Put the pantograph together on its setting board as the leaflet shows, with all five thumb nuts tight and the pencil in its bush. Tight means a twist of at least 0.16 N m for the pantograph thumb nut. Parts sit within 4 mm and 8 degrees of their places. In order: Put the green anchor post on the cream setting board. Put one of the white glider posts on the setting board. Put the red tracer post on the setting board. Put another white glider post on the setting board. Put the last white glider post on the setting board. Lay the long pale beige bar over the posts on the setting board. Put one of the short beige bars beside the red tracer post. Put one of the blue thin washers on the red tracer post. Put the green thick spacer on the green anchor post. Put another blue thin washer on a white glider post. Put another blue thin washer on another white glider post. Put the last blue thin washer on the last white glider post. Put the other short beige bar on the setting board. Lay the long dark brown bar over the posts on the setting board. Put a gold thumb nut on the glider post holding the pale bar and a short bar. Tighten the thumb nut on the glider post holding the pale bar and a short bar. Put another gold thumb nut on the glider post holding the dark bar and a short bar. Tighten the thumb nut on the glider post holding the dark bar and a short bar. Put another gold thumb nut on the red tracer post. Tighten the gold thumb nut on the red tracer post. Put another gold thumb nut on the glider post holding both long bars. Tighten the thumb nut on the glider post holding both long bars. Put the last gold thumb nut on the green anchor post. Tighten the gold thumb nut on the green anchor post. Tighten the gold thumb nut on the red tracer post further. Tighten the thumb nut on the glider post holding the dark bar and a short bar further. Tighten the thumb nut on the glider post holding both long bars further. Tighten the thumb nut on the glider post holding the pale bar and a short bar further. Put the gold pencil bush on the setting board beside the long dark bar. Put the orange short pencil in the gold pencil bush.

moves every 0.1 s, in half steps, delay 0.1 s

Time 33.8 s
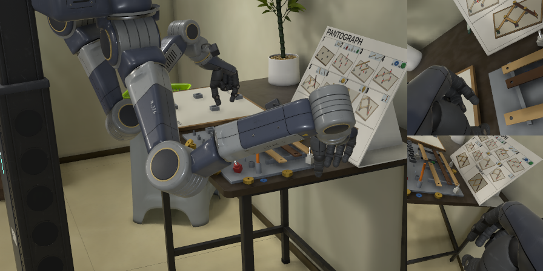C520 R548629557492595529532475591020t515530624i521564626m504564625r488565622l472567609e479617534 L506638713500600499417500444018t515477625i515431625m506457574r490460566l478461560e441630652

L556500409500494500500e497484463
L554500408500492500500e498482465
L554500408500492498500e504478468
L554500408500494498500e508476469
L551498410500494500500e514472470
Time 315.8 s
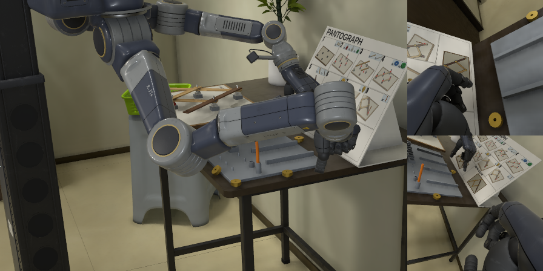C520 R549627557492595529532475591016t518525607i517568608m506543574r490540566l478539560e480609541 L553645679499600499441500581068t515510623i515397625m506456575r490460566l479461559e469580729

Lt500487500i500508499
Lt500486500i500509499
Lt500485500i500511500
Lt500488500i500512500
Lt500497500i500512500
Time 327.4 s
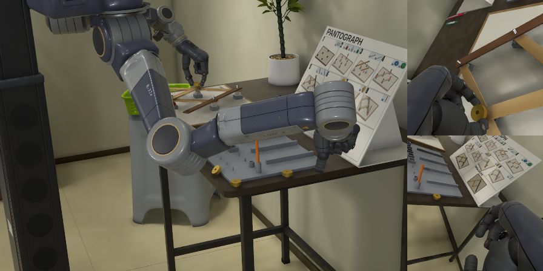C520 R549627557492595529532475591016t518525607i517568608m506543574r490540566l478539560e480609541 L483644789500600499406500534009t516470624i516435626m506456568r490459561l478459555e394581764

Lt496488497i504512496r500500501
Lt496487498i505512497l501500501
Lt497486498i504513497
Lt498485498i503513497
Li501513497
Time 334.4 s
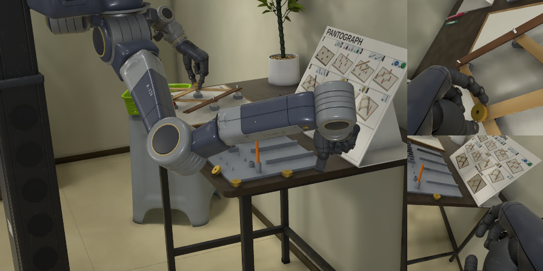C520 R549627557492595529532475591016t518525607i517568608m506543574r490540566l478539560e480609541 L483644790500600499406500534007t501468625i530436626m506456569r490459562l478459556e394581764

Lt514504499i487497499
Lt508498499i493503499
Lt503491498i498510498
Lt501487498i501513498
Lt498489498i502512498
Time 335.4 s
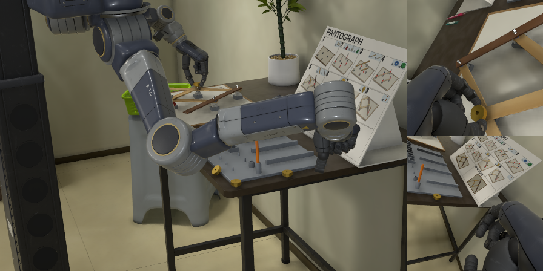C520 R549627557492595529532475591016t518525607i517568608m506543574r490540566l478539560e480609541 L483644789500600499406500534009t513470624i518435626m506456569r490459562l478459556e394581764

Lt497486498i504513497
Lt498485498i502513497
Li500513497
Lt497497499i503502499
Lt496501500i504499500
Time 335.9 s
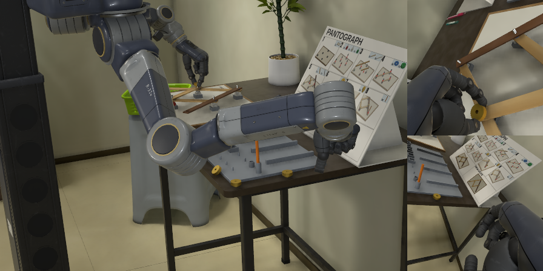C520 R549627557492595529532475591016t518525607i517568608m506543574r490540566l478539560e480609541 L483644789500600499406500534001t502464624i528441626m506456569r490459562l478459556e394581764

Lt496502500i504498500
Lt500504500i500495500
Lt507507500i493493500
Lt515508500i487492500
Lt516506500i486495500
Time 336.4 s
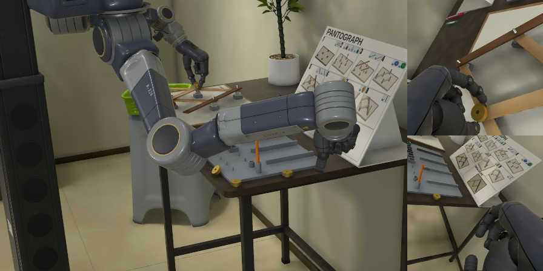C520 R549627557492595529532475591016t518525607i517568608m506543574r490540566l478539560e480609541 L483644789500600499406500534009t503469624i527434626m506456569r490459562l478459556e394581764

Lt511501499i491500499
Lt505494499i497507499
Lt501488498i500512498
Lt498488498i501513498
L498500500
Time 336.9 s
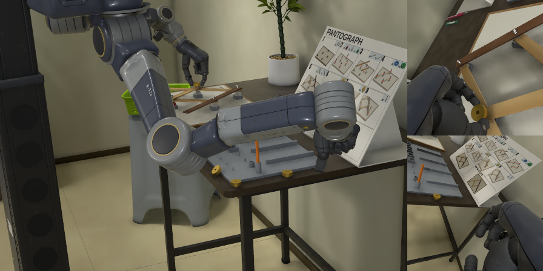C520 R549627557492595529532475591016t518525607i517568608m506543574r490540566l478539560e480609541 L483644789500600499406500534010t517470624i515435625m506456569r490459562l478459556e394581764

Lt497490497i503511497
Lt497489497i504511497
Lt496488497i505512496
Lt496487498i505512497
Lt496486498i504513497
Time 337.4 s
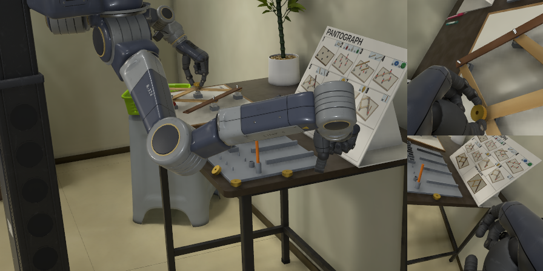C520 R549627557492595529532475591016t518525607i517568608m506543574r490540566l478539560e480609541 L483644789500600499406500534008t511469624i520436625m506456569r490459562l478459556e394581764

Lt498485498i503513497
Lt499486498i501513497
Lt496496500i503503500
Lt496499500i503500500
Lt495501500i504498500
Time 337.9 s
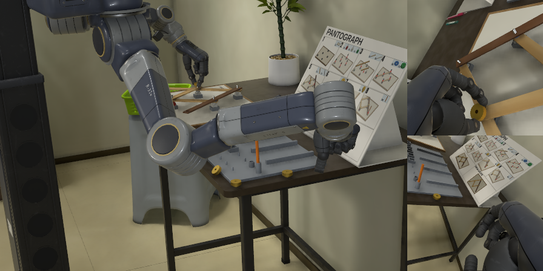C520 R549627557492595529532475591016t518525607i517568608m506543574r490540566l478539560e480609541 L483644789500600499406500534002t502465625i529440626m506456569r490459562l478459556e394581764

Lt498503499i502497499
Lt504506499i496494499
Lt512508500i489492500
Lt516508500i485493500
Lt513503500i488498500
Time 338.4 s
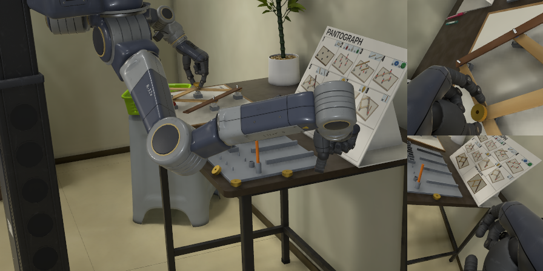C520 R549627557492595529532475591016t518525607i517568608m506543574r490540566l478539560e480609541 L483645789500600499406500534012t507471624i524433625m506456569r490459562l478459556e394581764

Lt507496499i494504500
Lt503490498i500510499
Lt501487498i501513498
Lt498490498i502512497
Lt497490498
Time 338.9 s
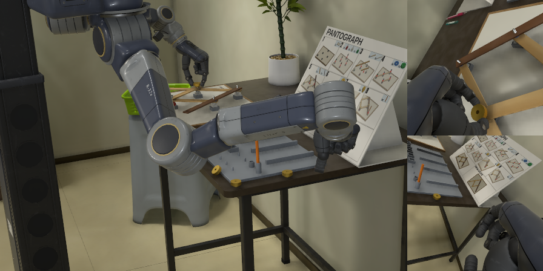C520 R549627557492595529532475591016t518525607i517568608m506543574r490540566l478539560e480609541 L483645789500600499406500534009t516470624i515435626m506456569r490459562l478459556e394581764

Lt497489497i504511497
Lt496489497i504512497
Lt496487497i505512497
Lt496487498i504513497
Lt497486498i504513497
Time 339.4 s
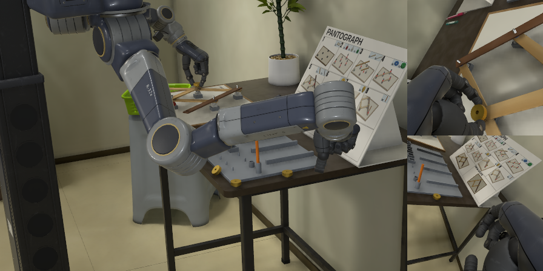C520 R549627557492595529532475591016t518525607i517568608m506543574r490540566l478539560e480609541 L483644789500600499406500534008t510469624i521436626m506456569r490459562l478459556e394581764

Lt499486498i502514497
Lt501486498
Lt497498500i503502500
Lt496501500i505499500
Lt497502500i504497500
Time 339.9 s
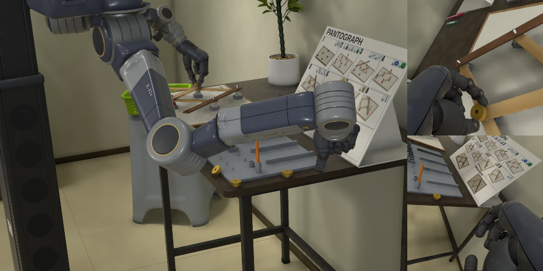C520 R549627557492595529532475591016t518525607i517568608m506543574r490540566l478539560e480609541 L483644789500600499406500534002t501465624i528440626m506456569r490459562l478459556e394581764

Lt501505499i499495499
Lt509508500i492492500
Lt515508500i486493500
Lt515506500i486495500
Lt509499499i491502499
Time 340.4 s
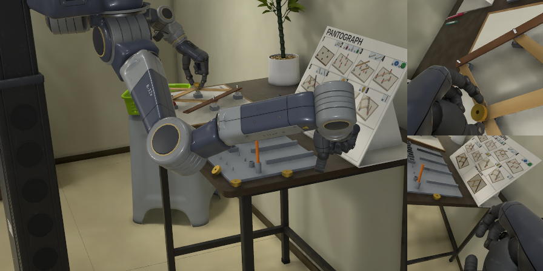C520 R549627557492595529532475591016t518525607i517568608m506543574r490540566l478539560e480609541 L483645789500600499406500534014t511473624i521432626m506456569r490459562l478459556e394581764

Lt504492498i498508498
Lt501487498i501513498
Lt498489498i502512498
hold
Lt497490498i503511497
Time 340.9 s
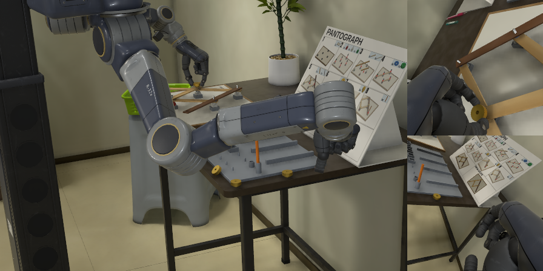C520 R549627557492595529532475591016t518525607i517568608m506543574r490540566l478539560e480609541 L483644789500600499406500534009t516470624i516435626m506456569r490459562l478459556e394581764

Lt497489498i504511497
Lt496488498i505512497
Lt496487498i505512497
Lt496486498i504513497
Lt498485498i502513497
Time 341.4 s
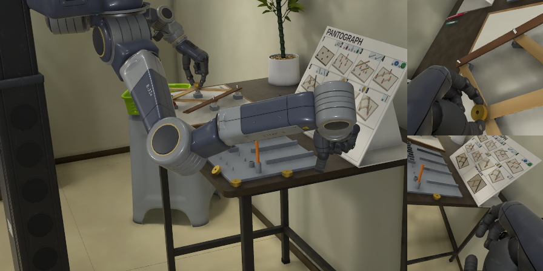C520 R549627557492595529532475591016t518525607i517568608m506543574r490540566l478539560e480609541 L483644789500600499406500534007t509468625i523437626m506456569r490459562l478459556e394581764

Lt499486498i500513497
Lt496497499i502503499
Lt496500499i504500499
Lt496502500i505498500
Lt499504500i501496500
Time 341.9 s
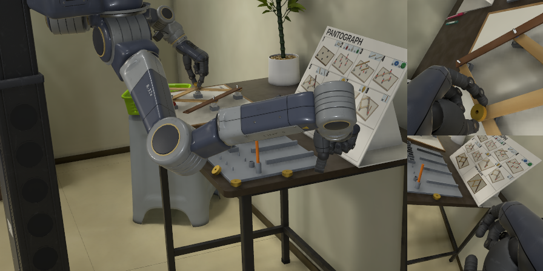C520 R549627557492595529532475591016t518525607i517568608m506543574r490540566l478539560e480609541 L483645789500600499406500534002t501465624i530440625m506456569r490459562l478459556e394581764

Lt506507500i495493500
Lt513508500i487492500
Lt516506500i485494500
Lt512501500i489499500
Lt506495499i495506499
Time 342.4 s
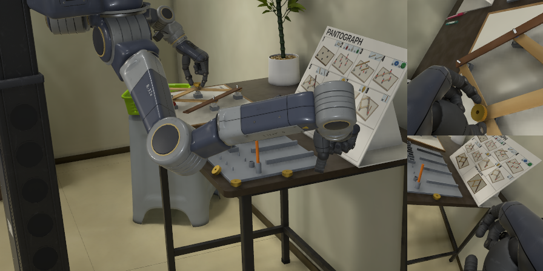C520 R549627557492595529532475591016t518525607i517568608m506543574r490540566l478539560e480609541 L483645789500600499406500534015t513473624i518431625m506456569r490459562l478459556e394581764

Lt502489498i500512498
Lt501488498i502513498
Lt498489498
Lt497490497i503511497
Lt496489497i504511497
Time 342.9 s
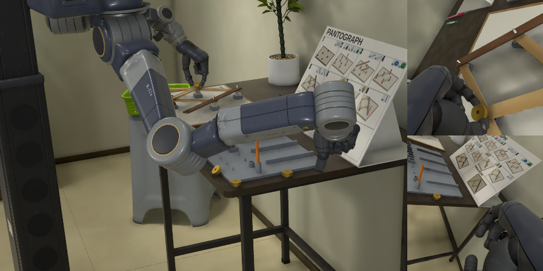C520 R549627557492595529532475591016t518525607i517568608m506543574r490540566l478539560e480609541 L483644789500600499406500534009t516470625i516435626m506456569r490459562l478459556e394581764

Lt496488497i505512497
Lt495487498i504512497
Lt496486498i504513497
Lt498486498i503513497
Lt500486498i502513497
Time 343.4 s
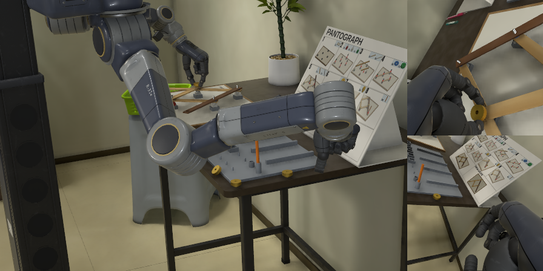C520 R549627557492595529532475591016t518525607i517568608m506543574r490540566l478539560e480609541 L483644789500600499406500534007t508468625i523437626m506456569r490459562l478459556e394581764

Lt501487498i499512497
Lt496499500i503501500
Lt495501500i504498500
Lt497503500i503497500
Lt503506499i498494499
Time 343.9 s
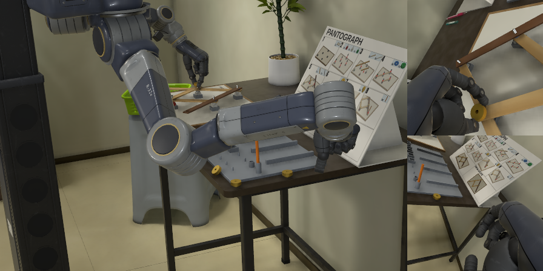C520 R549627557492595529532475591016t518525607i517568608m506543574r490540566l478539560e480609541 L483644789500600499406500534003t500465625i531440626m506456569r490459562l478459556e394581764

Lt510508500i490492500
Lt515508500i485493500
Lt513504500i487497500
Lt508497499i493503499
Lt504491498i499509498
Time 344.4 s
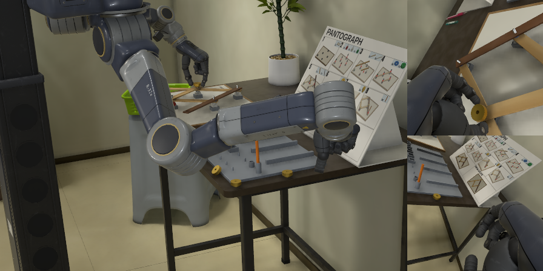C520 R549627557492595529532475591016t518525607i517568608m506543574r490540566l478539560e480609541 L483645789500600499406500534015t515474625i516431625m506456569r490459562l478459556e394581764

Lt501487498i501513498
Lt499489498i502512498
Lt498490498
L498500500t497490497i503511497
Lt496489497i504512497
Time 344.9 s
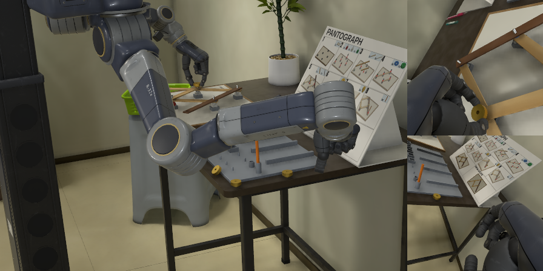C520 R549627557492595529532475591016t518525607i517568608m506543574r490540566l478539560e480609541 L483644789500600499406500534009t515470624i516435626m506456569r490459562l478459556e394581764

Lt496488497i505512497
Lt496487498i505513497
Lt497486498i504513497
Lt498485498i502513497
Li501513497
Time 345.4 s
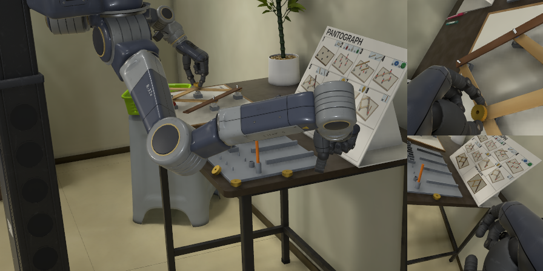C520 R549627557492595529532475591016t518525607i517568608m506543574r490540566l478539560e480609541 L483644789500600499406500534006t507468625i524437626m506456569r490459562l478459556e394581764

Lt497497500i503503500
Lt496501500i504499500
Li504497500
Lt500504499i500495499
Lt507507500i493493500
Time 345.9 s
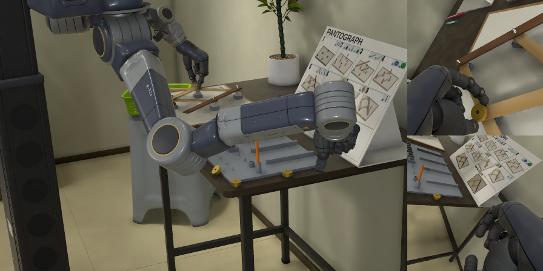C520 R549627557492595529532475591016t518525607i517568608m506543574r490540566l478539560e480609541 L483645790500600499406500534003t500465624i531439626m506456569r490459562l478459556e394581764

Lt514508500i487493500
Lt516507500i486495500
Lt511501499i491500499
Lt505494499i496507499
Lt501488498i500512498
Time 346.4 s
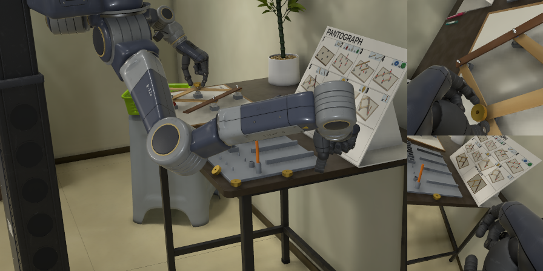C520 R549627557492595529532475591016t518525607i517568608m506543574r490540566l478539560e480609541 L483645790500600499406500534014t517473624i516432625m506456569r490459562l478459556e394581764

Lt498488498i501512498
hold
Lt497490497i503511497
Lt496489498i504512497
Li505512497
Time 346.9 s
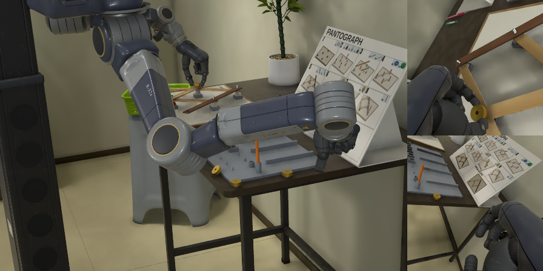C520 R549627557492595529532475591016t518525607i517568608m506543574r490540566l478539560e480609541 L483645789500600499406500534009t515469624i516435625m506456569r490459562l478459556e394581764

Lt496487498i505513497
Lt496486498i504513497
Lt497485498i503513497
Li501513497
Lt496496499i503504499
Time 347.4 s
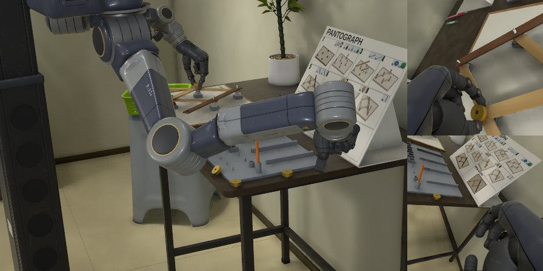C520 R549627557492595529532475591016t518525607i517568608m506543574r490540566l478539560e480609541 L483644789500600499406500534004t505466625i526439626m506456569r490459562l478459556e394581764

Lt496499499i504501499
Lt495502500i505498500
Lt498503500i502497500
Lt505506500i496493500
Lt512508500i489492500
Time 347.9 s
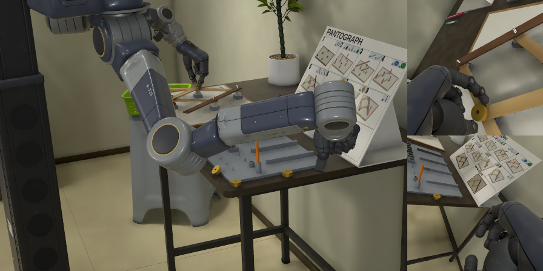C520 R549627557492595529532475591016t518525607i517568608m506543574r490540566l478539560e480609541 L483645790500600499406500534004t499466624i531439625m506456569r490459562l478459556e394581764

Lt516507500i485493500
Lt512503500i488498500
Lt507496499i494505499
Lt503490498i500511498
Lt501487498i501513498
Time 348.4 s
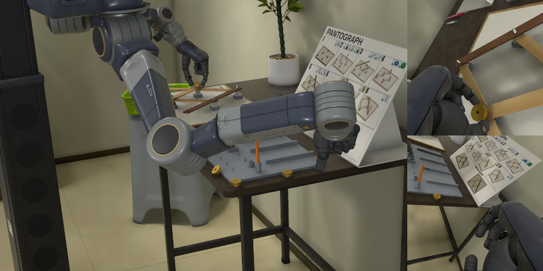C520 R549627557492595529532475591016t518525607i517568608m506543574r490540566l478539560e480609541 L483645790500600499406500534012t516471624i515433625m506456569r490459562l478459556e394581764

Lt498489498
Li502511498
Lt497490497i504512497
Lt496489497i505512497
Lt495488497i505513496
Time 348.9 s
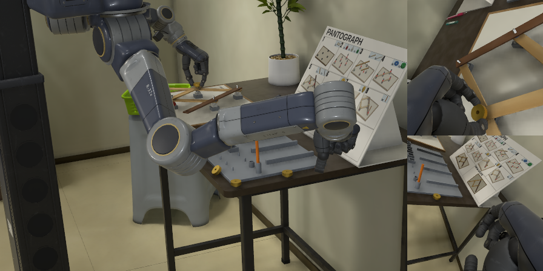C520 R549627557492595529532475591016t518525607i517568608m506543574r490540566l478539560e480609541 L483644789500600499406500534009t515469624i516435626m506456569r490459562l478459556e394581764

Lt496487497i505513496
Lt497486498i503514497
Lt499486498i502513497
Lt501486498i500513497
Lt496498500i503502500
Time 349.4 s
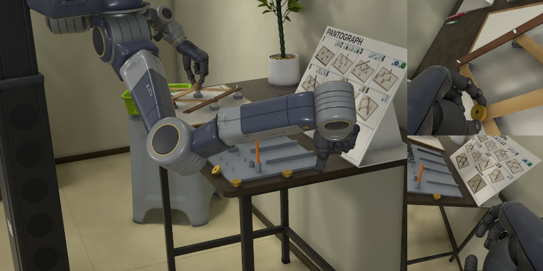C520 R549627557492595529532475591016t518525607i517568608m506543574r490540566l478539560e480609541 L483644789500600499406500534003t504465624i527440626m506456569r490459562l478459556e394581764

Lt495501500i504498500
Lt496502500
Lt502505500i499494500
Lt510508500i492492500
Lt515508500i486493500
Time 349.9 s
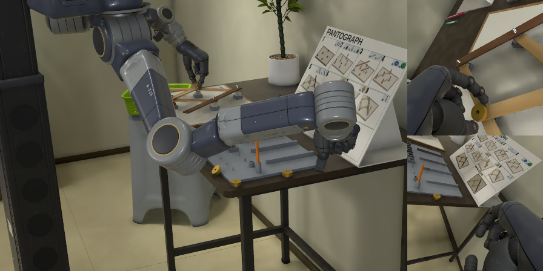C520 R549627557492595529532475591016t518525607i517568608m506543574r490540566l478539560e480609541 L483645790500600499406500534005t499466624i531438626m506456569r490459562l478459556e394581764

Lt514506500i486495500
Lt509499499i492502499
Lt504492498i497508498
Lt502487498i501513498
Lt498489498i501512498
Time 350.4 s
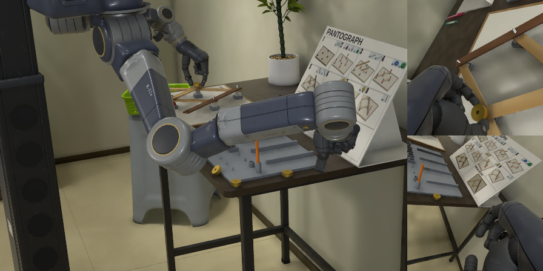C520 R549627557492595529532475591016t518525607i517568608m506543574r490540566l478539560e480609541 L483645790500600499406500534011t516470624i515434625m506456569r490459562l478459556e394581764

Li502511498
Lt497490497i503511497
Lt497489498i505512497
Lt496488498i505512497
Lt496487498i505513497
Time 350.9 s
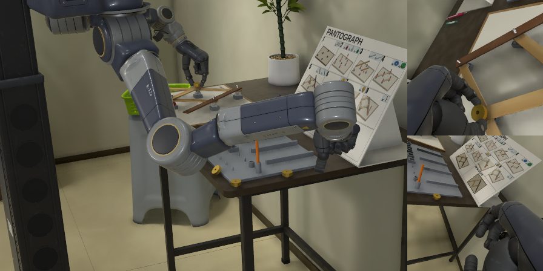C520 R549627557492595529532475591016t518525607i517568608m506543574r490540566l478539560e480609541 L483645789500600499406500534009t514470624i517435626m506456569r490459562l478459556e394581764

Lt497486498i504513497
Lt498486498i502513497
Lt500486498i500513497
Lt497497499i503503499
Lt496500500i504500500
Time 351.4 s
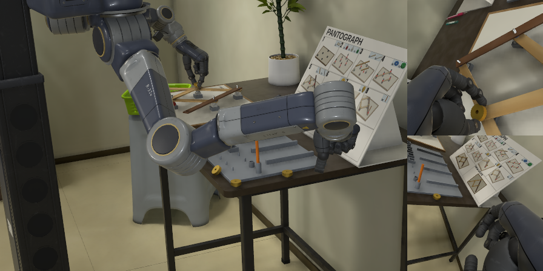C520 R549627557492595529532475591016t518525607i517568608m506543574r490540566l478539560e480609541 L483644789500600499406500534002t503465624i527440626m506456569r490459562l478459556e394581764

Lt496502500i505498500
Lt499503500i501496500
Lt506506500i495493500
Lt513508500i487492500
Lt516507500i485494500
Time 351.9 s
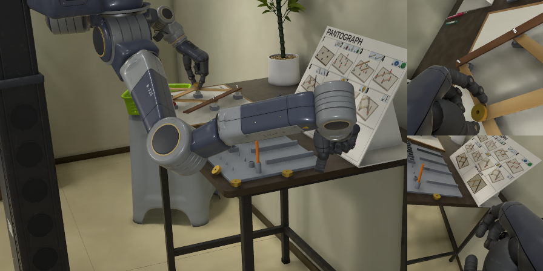C520 R549627557492595529532475591016t518525607i517568608m506543574r490540566l478539560e480609541 L483645790500600499406500534009t503469625i528435626m506456569r490459562l478459556e394581764

Lt512502499i489499499
L498500500t506495499i496506499
Lt502489498i500511498
Lt500487498i501513498
Lt498490498
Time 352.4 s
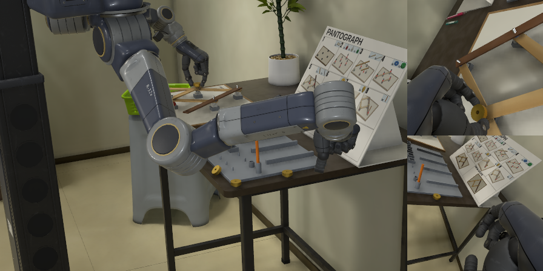C520 R549627557492595529532475591016t518525607i517568608m506543574r490540566l478539560e480609541 L483645789500600499406500534010t517470624i515434625m506456569r490459562l478459556e394581764

Lt497490497i503511497
Lt496489497i504512497
Lt496489497i505512496
Lt496487498i505512497
Lt496486498i504513497
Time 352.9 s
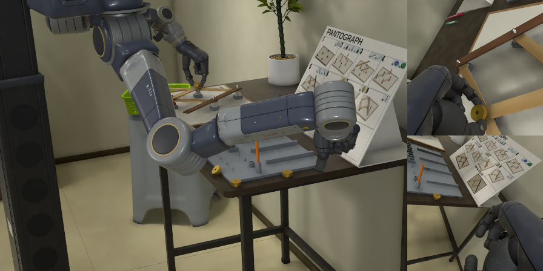C520 R549627557492595529532475591016t518525607i517568608m506543574r490540566l478539560e480609541 L483645789500600499406500534009t512469624i519436625m506456569r490459562l478459556e394581764

Lt497485498i503513497
Li502513497
Lt501486498i500513497
Lt496498500i503502500
Lt495501500i504498500
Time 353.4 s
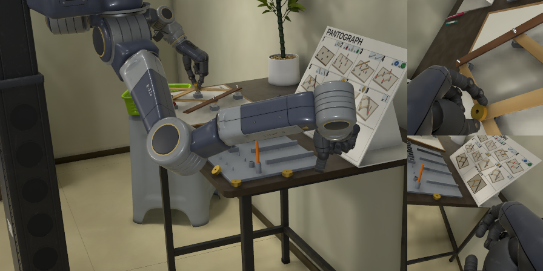C520 R549627557492595529532475591016t518525607i517568608m506543574r490540566l478539560e480609541 L483645790500600499406500534001t503465624i528440626m506456569r490459562l478459556e394581764

Lt497504500i503496500
Lt503506500i498494500
Lt510508500i490492500
Lt515508500i485493500
Lt514504499i487497499
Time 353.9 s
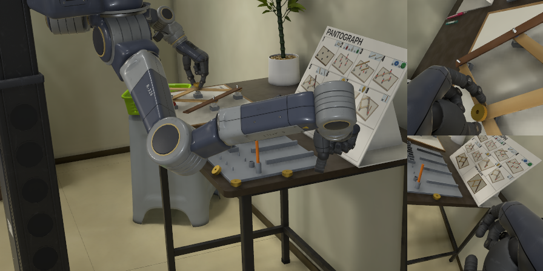C520 R549627557492595529532475591016t518525607i517568608m506543574r490540566l478539560e480609541 L483645790500600499406500534011t506470625i525433626m506456569r490459562l478459556e394581764

Lt509498499i493503499
Lt504491498i499509498
Lt501487498i501513498
Lt498489498
Lt497490498i502511498
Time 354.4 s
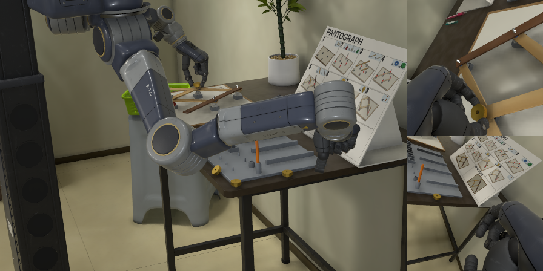C520 R549627557492595529532475591016t518525607i517568608m506543574r490540566l478539560e480609541 L483645790500600499406500534009t517470624i515434625m506456569r490459562l478459556e394581764

Lt496490497i503511497
Lt496489497i505512497
Lt496488498i505512497
Lt496487498i505513497
Lt497486498i504513497
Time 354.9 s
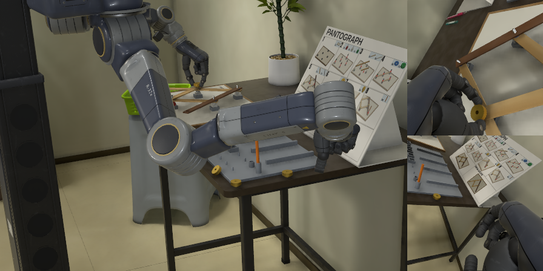C520 R549627557492595529532475591016t518525607i517568608m506543574r490540566l478539560e480609541 L483645789500600499406500534008t510469624i521436626m506456569r490459562l478459556e394581764

Lt498486498i502513497
Lt500486498i500513497
Lt497497500i503502500
Lt495500500i504499500
Lt496502500i504498500
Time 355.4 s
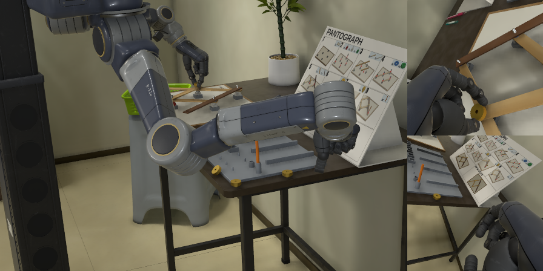C520 R549627557492595529532475591016t518525607i517568608m506543574r490540566l478539560e480609541 L483645789500600499406500534002t502465625i529440626m506456569r490459562l478459556e394581764

Lt500504499i500495499
Lt508507500i493493500
Lt514508500i486492500
Lt515507500i485495500
Lt511501499i491501499
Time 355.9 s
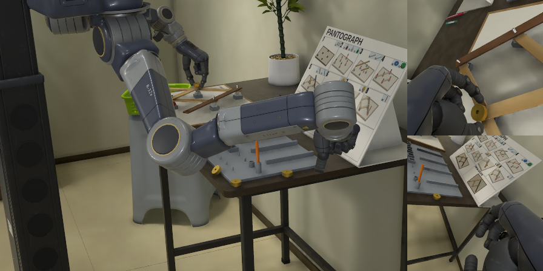C520 R549627557492595529532475591016t518525607i517568608m506543574r490540566l478539560e480609541 L483645790500600499406500534013t509472625i521432626m506456569r490459562l478459556e394581764

Lt505494499i497507499
Lt502488498i501512498
Lt498488498i502512498
hold
Lt497490497i503511497
